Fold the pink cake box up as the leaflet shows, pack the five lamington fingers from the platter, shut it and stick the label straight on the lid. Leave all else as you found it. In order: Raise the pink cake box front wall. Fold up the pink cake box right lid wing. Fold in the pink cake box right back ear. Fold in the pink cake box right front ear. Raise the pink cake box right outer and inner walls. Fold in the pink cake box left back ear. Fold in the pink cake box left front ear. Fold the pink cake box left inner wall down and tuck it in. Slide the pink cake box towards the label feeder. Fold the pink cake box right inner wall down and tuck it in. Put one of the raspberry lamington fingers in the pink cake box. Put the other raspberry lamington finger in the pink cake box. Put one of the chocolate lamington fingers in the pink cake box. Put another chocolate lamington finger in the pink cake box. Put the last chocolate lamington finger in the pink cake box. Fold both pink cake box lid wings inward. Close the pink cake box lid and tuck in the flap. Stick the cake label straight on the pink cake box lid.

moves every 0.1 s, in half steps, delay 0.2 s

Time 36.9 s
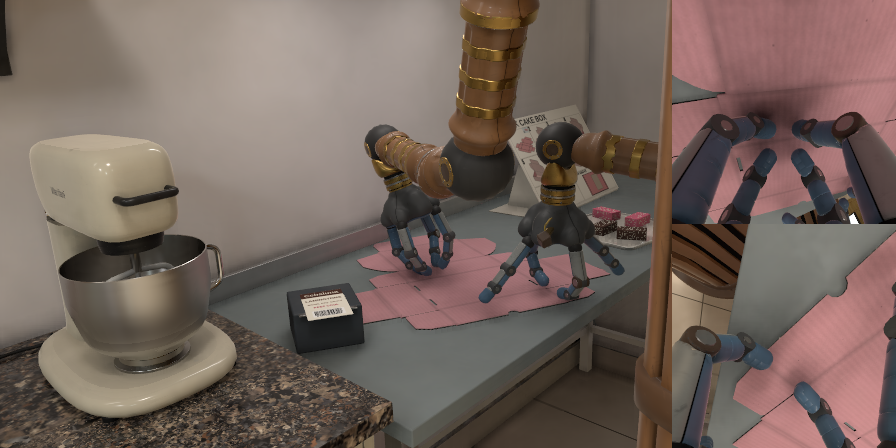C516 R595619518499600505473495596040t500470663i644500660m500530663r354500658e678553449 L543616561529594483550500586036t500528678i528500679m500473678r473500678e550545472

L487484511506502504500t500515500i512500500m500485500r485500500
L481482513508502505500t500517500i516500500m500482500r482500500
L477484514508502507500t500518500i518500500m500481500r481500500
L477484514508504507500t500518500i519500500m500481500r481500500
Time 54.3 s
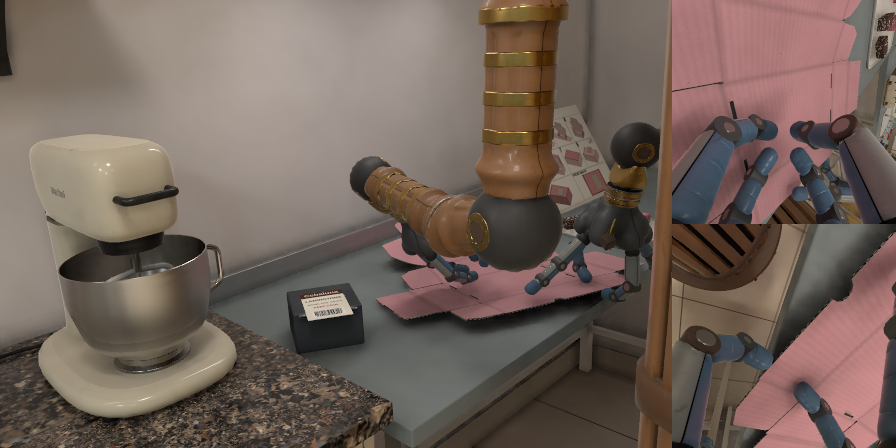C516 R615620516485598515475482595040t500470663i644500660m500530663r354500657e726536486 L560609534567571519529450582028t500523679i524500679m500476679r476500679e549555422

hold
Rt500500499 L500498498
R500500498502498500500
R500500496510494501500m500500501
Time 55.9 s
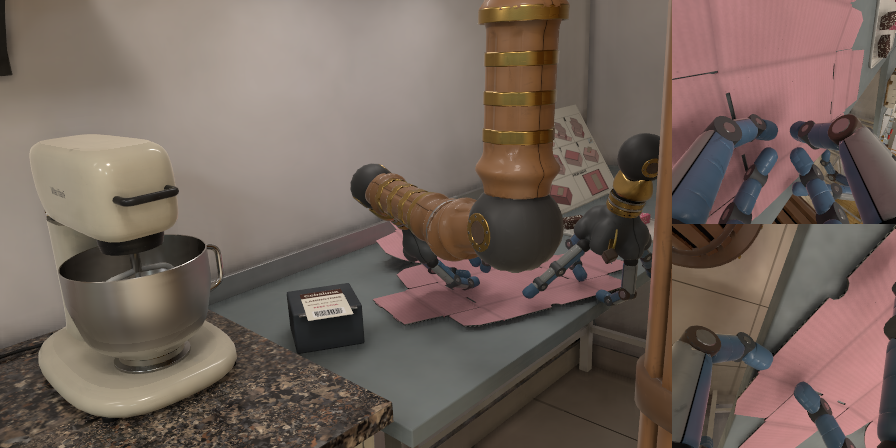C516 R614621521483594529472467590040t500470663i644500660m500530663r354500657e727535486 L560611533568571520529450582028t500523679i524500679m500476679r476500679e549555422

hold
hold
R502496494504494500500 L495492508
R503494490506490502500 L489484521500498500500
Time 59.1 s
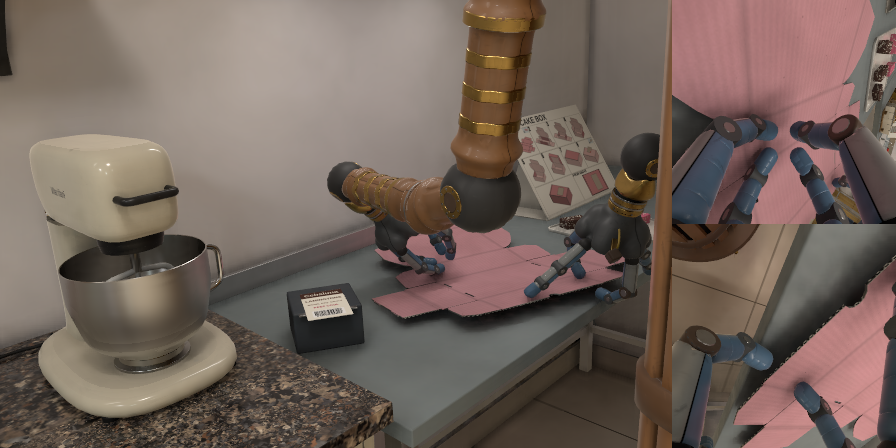C516 R614620522481593531468465588040t500470663i644500660m500530663r354500657e728534487 L548613563566571523525449582028t500523679i523500679m500476679r476500679e546552453

R495498514
R495498512
R497496508
hold
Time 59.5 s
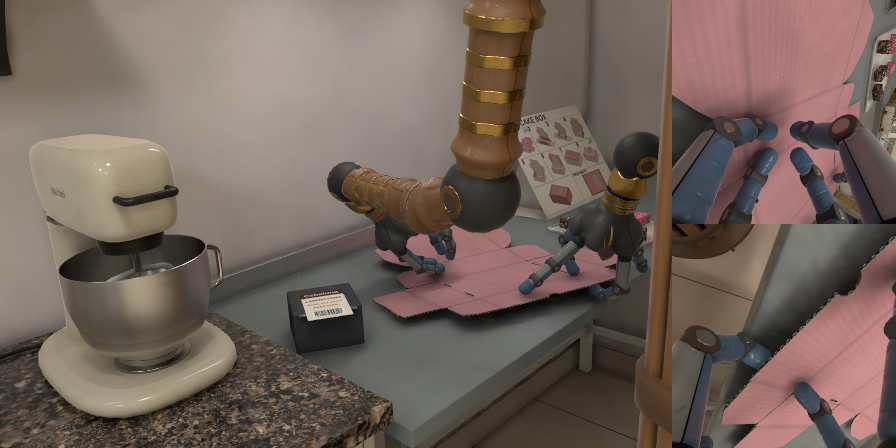C516 R612620526481593530468465588040t500470663i644500660m500530663r354500657e727535487 L548614563566571523525449582028t500523679i523500679m500476679r476500679e546552453

R498498500
hold
hold
hold
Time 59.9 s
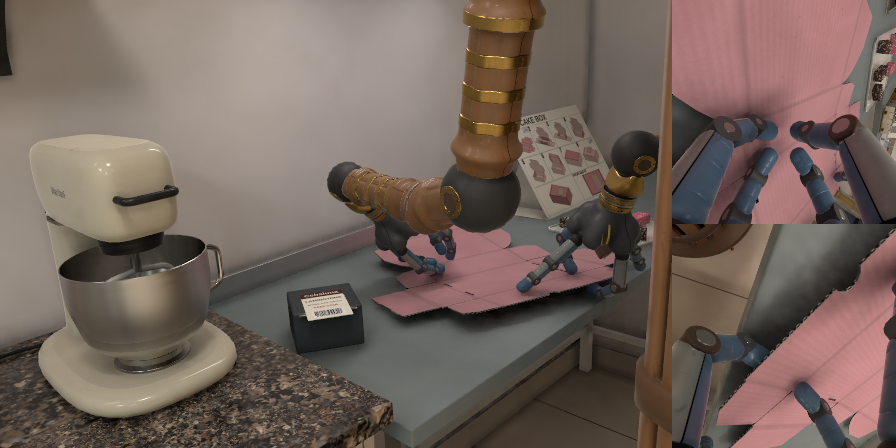C516 R612619527481593531468465588040t500470663i644500660m500530663r354500657e726536488 L548613563566571523525449582028t500523679i523500679m500476679r476500679e546552453

L500488498
L500478496
L501478490
L505482482
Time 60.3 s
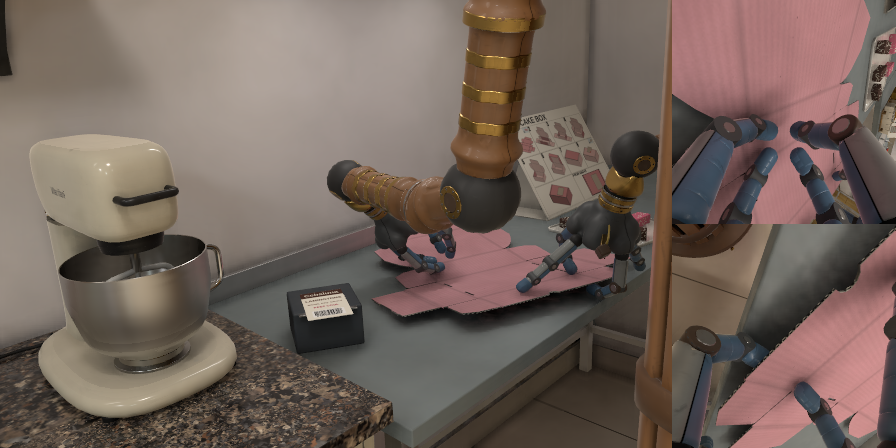C516 R612619527481593531468465588040t500470663i644500660m500530663r354500657e726536488 L548612563566571523525449582028t500523679i523500679m500476679r476500679e546552453

L508484475
L512488467
L517494455
L521498449
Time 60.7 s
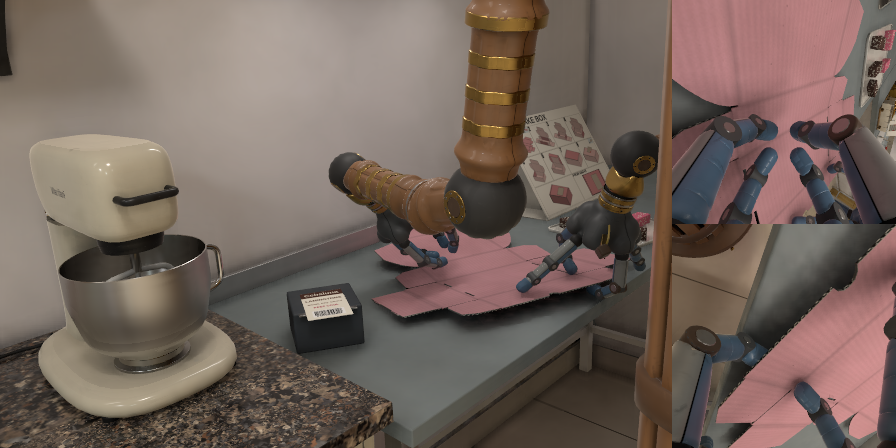C516 R612619527481593531468465588040t500470663i644500660m500530663r354500657e726536488 L550608559566571524525449582028t500523679i523500679m500476679r476500679e547553449

L521500449
L521504451
L517508457
L514512465
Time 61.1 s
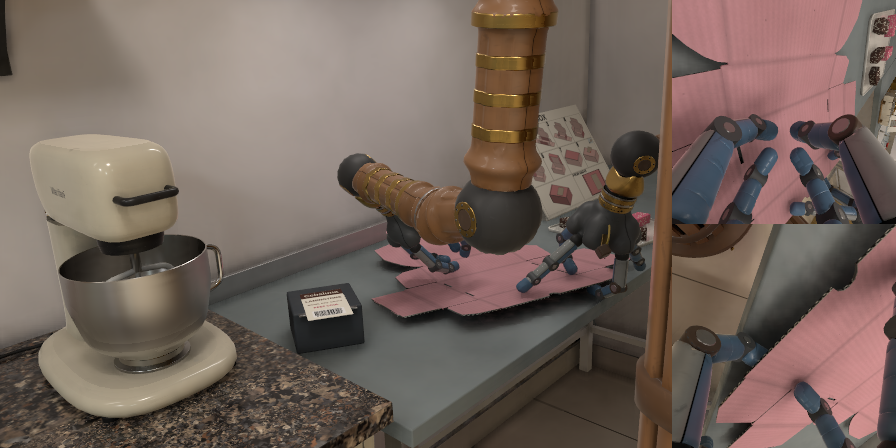C516 R612619527481593531468465588040t500470663i644500660m500530663r354500657e726536488 L554608548566571524526449582028t500523679i523500679m500476679r476500679e548555437

L510516473
L505518482
L503518490
L502516496
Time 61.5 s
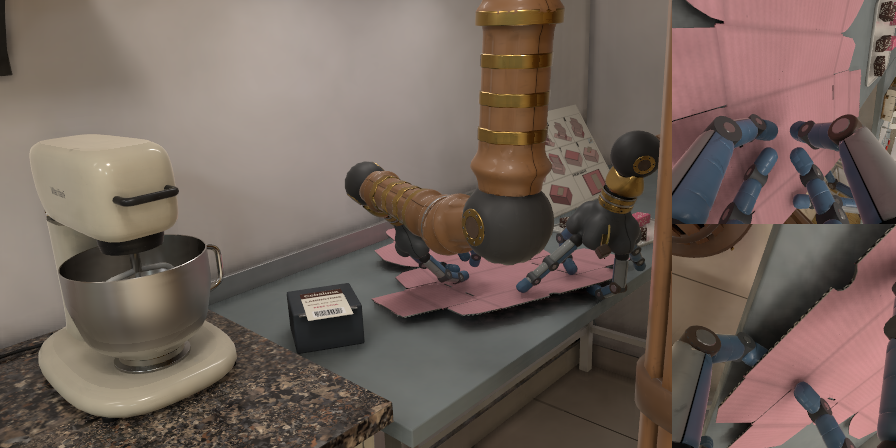C516 R612619527481593531468465588040t500470663i644500660m500530663r354500657e726536488 L557611542566571523526449582028t500523679i523500679m500476679r476500679e549555429

L500514498
L498512498
L498512498
L500512498
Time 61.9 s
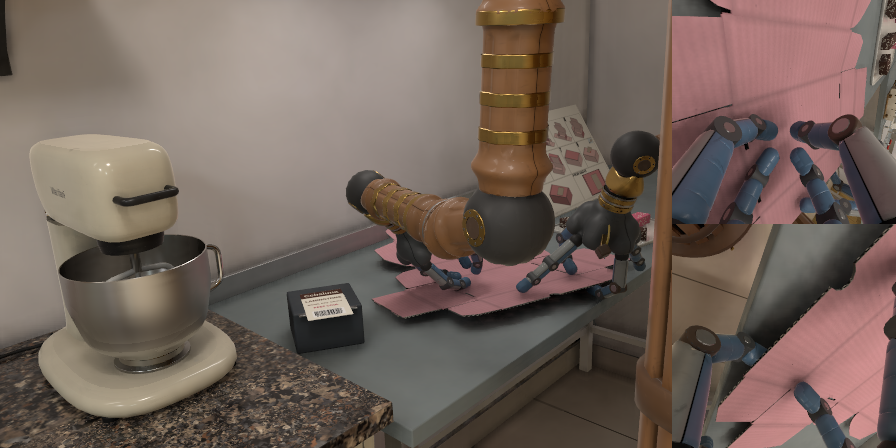C516 R612619527481593531468465588041t500470663i644500660m500530663r354500657e726536488 L557615541567571523525449582026t500523679i523500679m499478678r476500679e549555428

Lm503497502
Rt500501500 Lm504496502
R500498498 Li503498501
Li504498501m505495502
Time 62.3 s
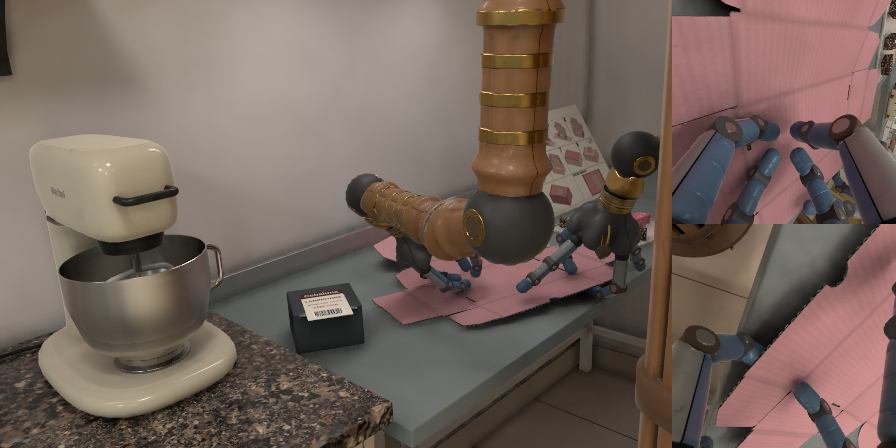C516 R612620527481593531468465588041t500469663i644500660m500530663r354500657e726536488 L557616541567571523525449582025t500523679i521501678m497479678r476500679e549555428

Rt500502499 L500502498m506495502
L500492498i504498502m506494503
L500482498i504497502m506494503
Rt500501499 L504476502500506500500i501499501
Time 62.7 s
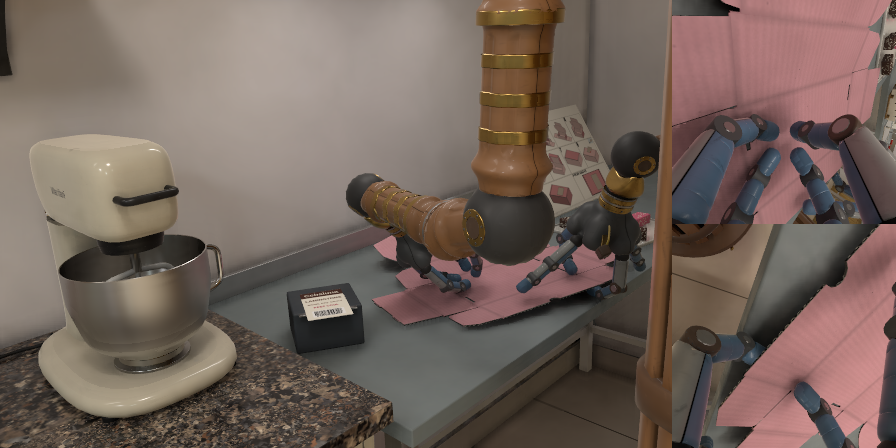C516 R612620527481593531468465588041t500470664i644500660m500530663r354500657e726536488 L557616541567571523526449582025t500523679i523501678m499478678r476500679e549555428

L506476506500510502500i499501500m503495502
L511480511500516502500m499500500
Rt500499500 L517484513498522502500m497503498
L523490519498524502500
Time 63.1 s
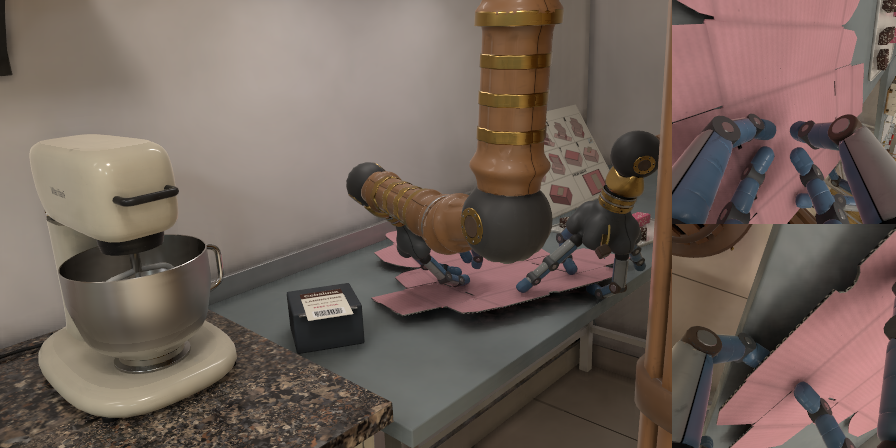C516 R612619527481593531468465588039t500471663i644500660m500530663r354500657e726536488 L558611542567572520530449581031t500523679i525499679m504473681r476500679e549555430

L527496520498526504500m498503499
L529498518498528504500
L527496518498526504500
L523496515500524502500
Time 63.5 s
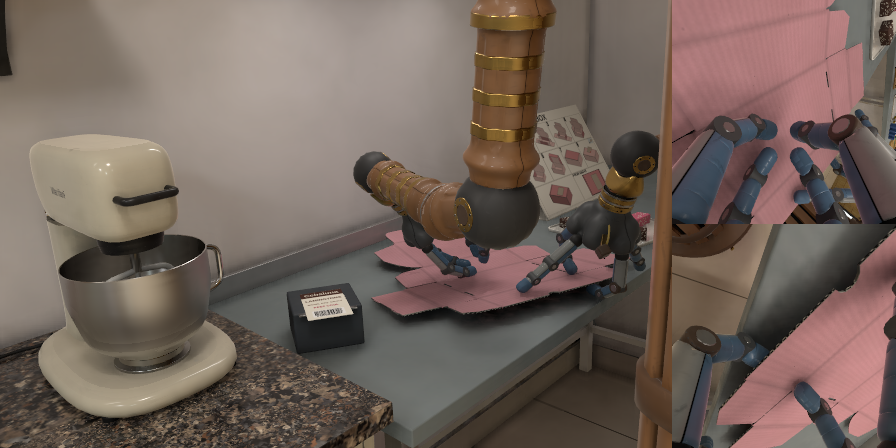C516 R612619527481593531468465588040t500470663i644500660m500530663r354500657e726536488 L564610546568573506546451574028t500523679i524500679m501476679r476500679e549554441

L519500511500522502500
L512508505
L506518502
L502518498500500500500
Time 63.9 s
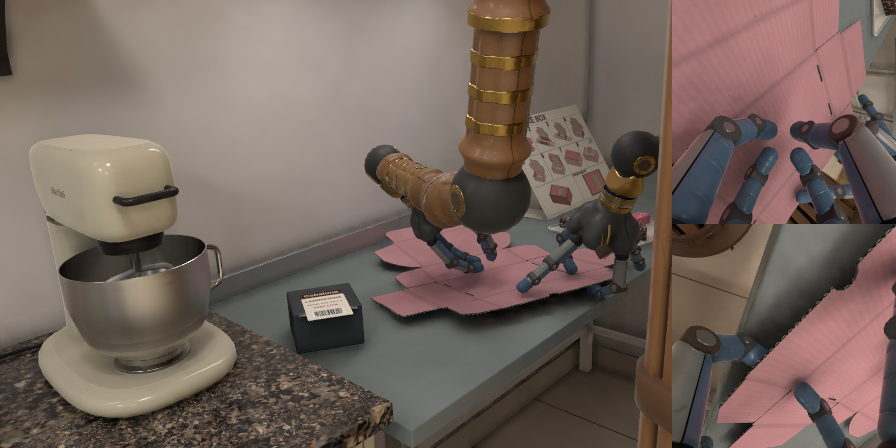C516 R612619527481593531468465588040t500470663i644500660m500530663r354500657e726536488 L569610549567574494559452565027t500523679i524500679m500477679r476500679e549552452

L500516498
L498514498
L498512498
L500510498
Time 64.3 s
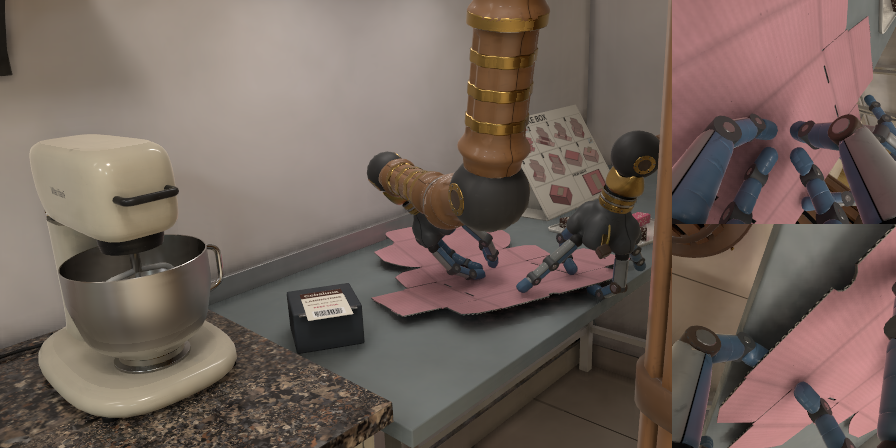C516 R612619527481593531468465588040t500470663i644500660m500530663r354500657e726536488 L569614549567574493559453565027t500523679i524500679m500477679r476500679e549552453

L502512498m501498500
L502512498
L502512498i501499500m503495502
Li503498501m504494503
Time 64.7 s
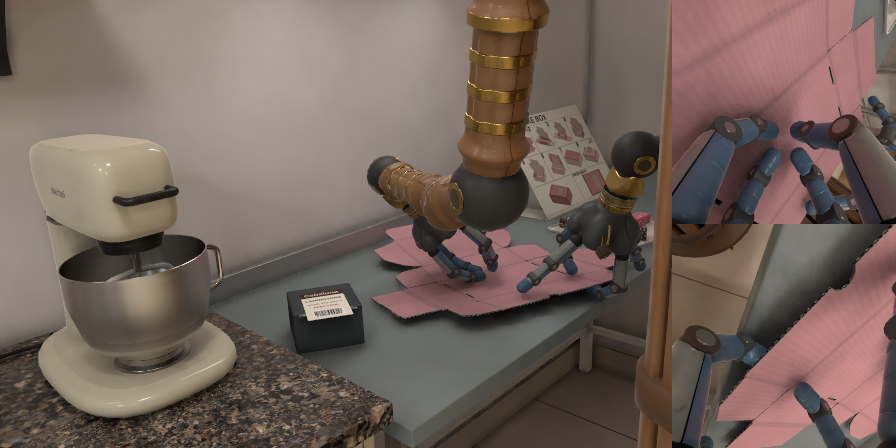C516 R612620527481593531468465588041t500469663i644500660m500530663r354500657e726536488 L569616549567574494559453565024t500523679i522501678m497480677r476500679e549552454

Rt500501499 Lm506493504
Rt500502499 L504508496i505497502m507492504
Lm508491504
Li506497503m508490505
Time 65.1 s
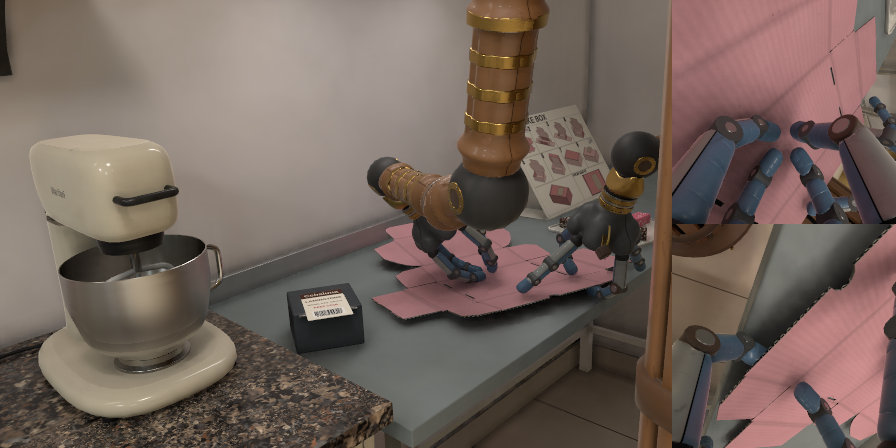C516 R612620527481593531468465588041t500469663i644500660m500530663r354500657e726536488 L569616550566574494559453565023t500523679i521502677m496480676r476500679e549552454

L502506496i506496503m509489505
L502496496i507496503m509489505
Rt500502498 L502484494500502500500i507496503m510488505
L503478492500506500500
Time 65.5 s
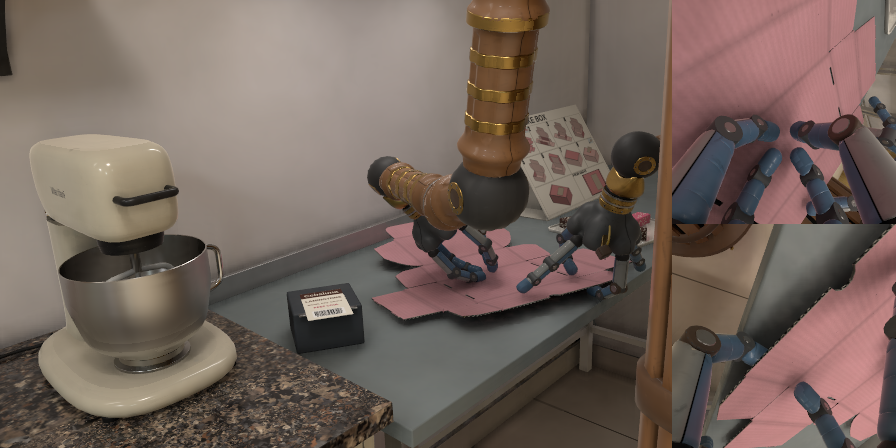C516 R612620527481593531468464588041t500470664i644500660m500530663r354500657e726536488 L569616549566575494559453565024t500523679i522501678m498479677r476500679e549552454

Rt500502499 L505476490500512500500i500501500m505491503
Rt500501500 L511476487500518498500i497502499m502495502
Rt500499501 L517480485500522498500m496504499
L523486483500526500500m494507497
